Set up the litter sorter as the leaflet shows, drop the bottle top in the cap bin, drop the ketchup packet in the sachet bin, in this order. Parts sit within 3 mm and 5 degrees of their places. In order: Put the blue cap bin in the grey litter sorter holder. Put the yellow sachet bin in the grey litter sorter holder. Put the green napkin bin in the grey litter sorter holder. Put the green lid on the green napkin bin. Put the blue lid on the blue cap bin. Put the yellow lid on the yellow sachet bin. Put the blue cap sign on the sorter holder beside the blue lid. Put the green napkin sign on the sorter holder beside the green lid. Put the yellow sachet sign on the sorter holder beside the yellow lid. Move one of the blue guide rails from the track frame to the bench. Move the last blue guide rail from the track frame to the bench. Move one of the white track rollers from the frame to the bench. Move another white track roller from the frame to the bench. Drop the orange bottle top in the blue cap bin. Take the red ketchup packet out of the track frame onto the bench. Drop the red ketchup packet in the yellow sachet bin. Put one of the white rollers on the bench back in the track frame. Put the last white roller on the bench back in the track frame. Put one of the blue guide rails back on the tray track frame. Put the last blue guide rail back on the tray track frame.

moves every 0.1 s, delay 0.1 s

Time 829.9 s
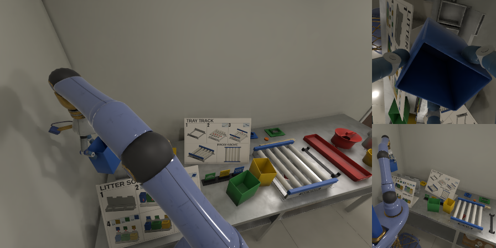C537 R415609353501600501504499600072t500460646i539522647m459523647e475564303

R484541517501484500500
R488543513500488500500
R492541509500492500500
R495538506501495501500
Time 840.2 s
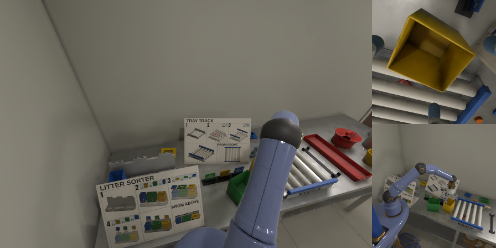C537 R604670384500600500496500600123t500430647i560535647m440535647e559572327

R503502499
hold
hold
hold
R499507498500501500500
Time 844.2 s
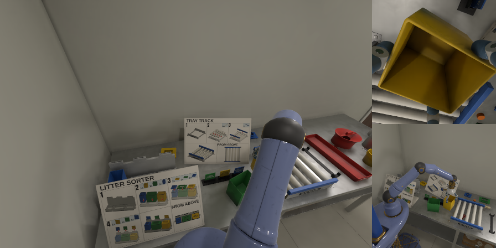C537 R604661383500600500497500600098t500443647i550527647m450527647e557567324

R483454506500505501500
R473462511500507500500
R463472515499510500500
R456482518499513500500
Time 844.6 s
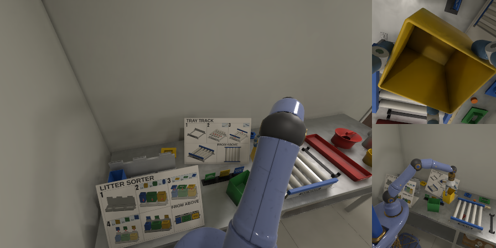C537 R595643387500600500506500600098t500443647i550527647m450527647e549561322

R452489518500514500500i479492498m522492498
R449491516500515500500
R447491514500515501500
R446493512500515501500e472496501
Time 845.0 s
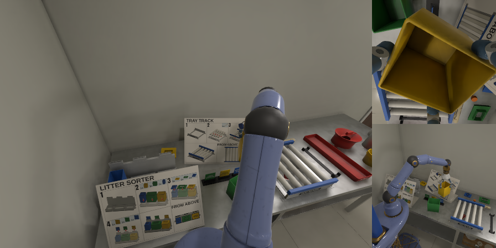C537 R574638395501600500528500596098t500443647i550527647m450528647e539559323

R447495509500515500500
R447494507500515500500
R448493505500515500500
R448492503500516501500i478493498
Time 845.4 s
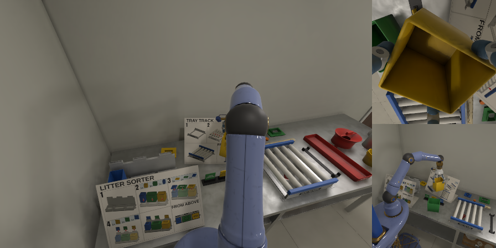C537 R551635398501600500549500587098t500443647i550527647m450528647e527557322

R447491501500516501500
R448491499500515500500
R449491497500515500500
R448491495500515501500
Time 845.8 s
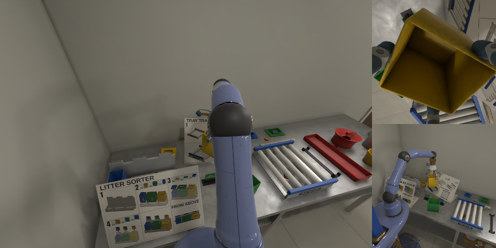C537 R528632399501600500569500573097t500444647i550527647m450528647e517555319

R447492492500515501500
R447494488500516500500
R447496485500516500500
R449500483500515501500
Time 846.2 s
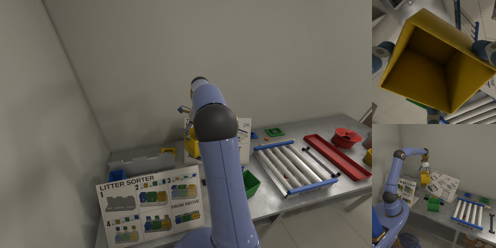C537 R504629395501600500584500554097t500444647i550527647m450528647e508553314

R451506481499514501500
R454515480499513501500
R457525481500512500500
R465535484500510500500
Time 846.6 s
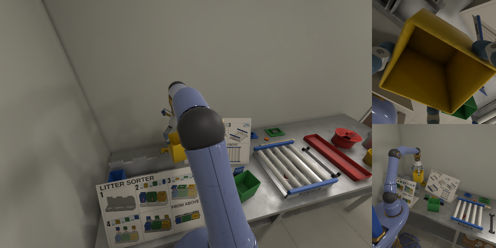C537 R483634387500600500594500535097t500444647i550527647m450527647e500553310

R473542488500508500500m522493498
R481545492500506501500
R488545494500504501500
R494539497
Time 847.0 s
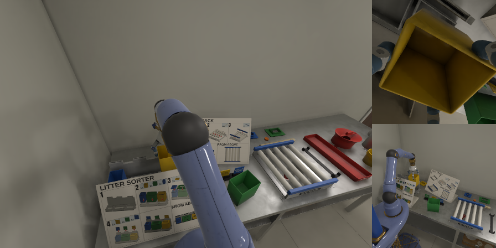C537 R472653382500600499597501524097t500444647i550527647m450528647e493558312

R498531498
R500521498i477494498
R500512499500501500500
R500506499
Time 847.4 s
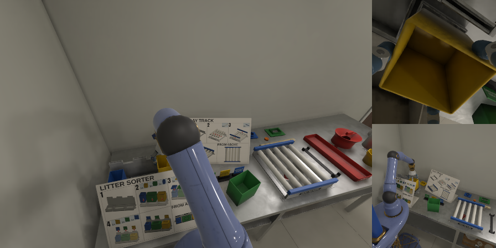C537 R471665381500600499597501523097t500444647i549527647m450528647e491561315

R501503499501500500500
hold
hold
hold
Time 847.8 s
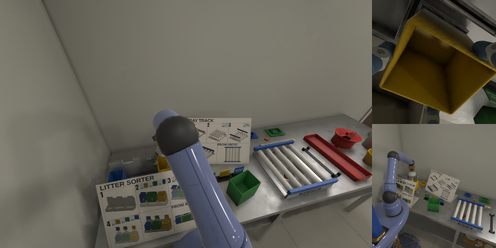C537 R471667381500600500597500523097t500444647i549528647m449528647e491561315

hold
R499501500t500509499i478493498m523493498
R498503500
R497505500499499500500
R498505500
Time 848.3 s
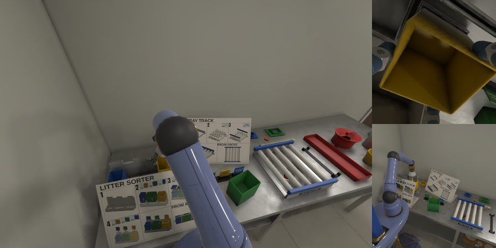C537 R470668381500600500597500523097t500445647i549528647m449528647e490562316

R500504501
R501504500
R501504500
R500505500
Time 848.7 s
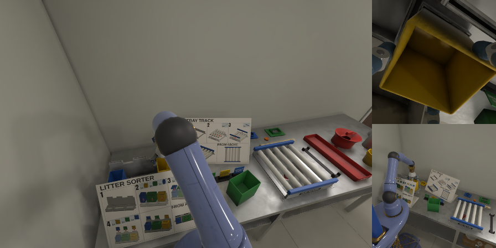C537 R470670381500600499597501524097t500445647i549528647m449528647e490563317

R500505500t500508500m524494498
R500505500
R501504500
R500504500
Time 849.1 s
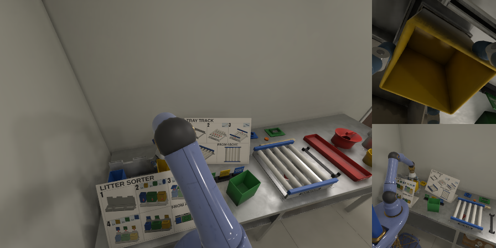C537 R470672381500600499597500524097t500444647i549528647m449528647e490564318

R500504500
R500504500
R500505500
R500505500
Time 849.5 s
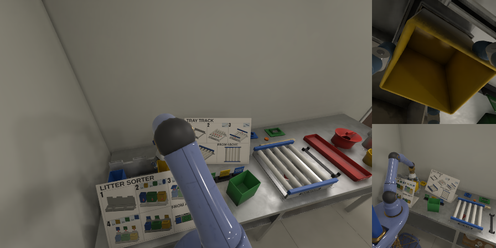C537 R470675381500600499597500524097t500445647i549528647m450528647e489565318

R499505500
R499505500
R500505500
R500504500
